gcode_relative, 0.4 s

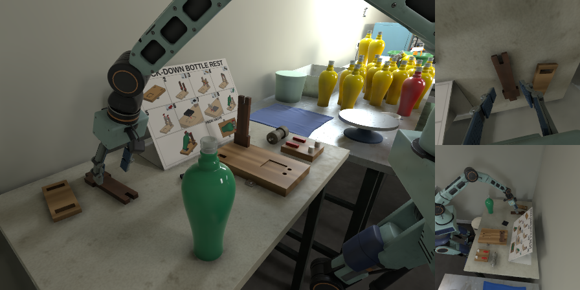R 737 27 64, 40 -15 -90, 36 93 1, 64. Base. Camera 346 504 420, 22 -87 -45, -97 -26 2

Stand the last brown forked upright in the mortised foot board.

G91 G1 X6.6 Y-0.9 Z-33.6
